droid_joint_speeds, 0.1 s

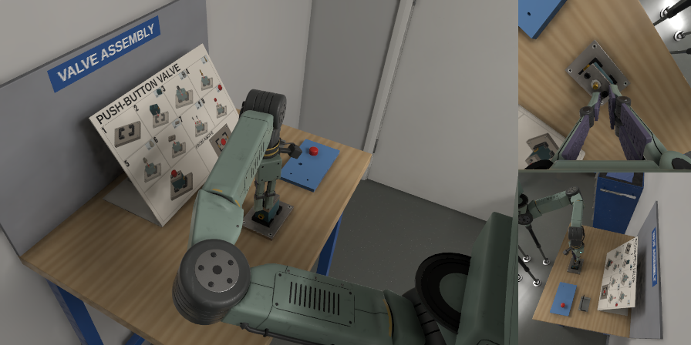R joints -32 105 77 109 71 97 53, 632 -193 944, 0 0 -100, -73 68 0, 13. Torso joints 616. Base. Camera 340 411 1628, 33 -67 -67, -88 -47 3

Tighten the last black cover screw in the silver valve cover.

[-0.07, 0.26, 0.17, 0.05, -0.20, -0.26, -2.10, 0.80, 0.000, 0.000, 0.000, 0.00]
